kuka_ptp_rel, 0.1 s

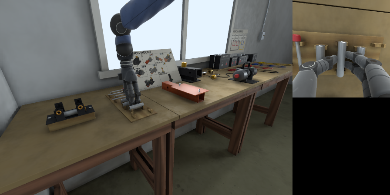R joints 108 8 -127 87 -58 24 -24, 808 21 37, -8 -2 -100, -98 -19 8, 16, tips 0 -20 176, 15 19 178, -15 19 178. Torso joints 705. Camera 177 155 311, 88 -30 -37, -34 -94 -5

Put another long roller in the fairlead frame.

PTP_REL {A1 0.43, A2 0.10, A3 0.23, A4 0.16, A5 -0.32, A6 0.31, A7 -0.01}
GRIP(0.8)
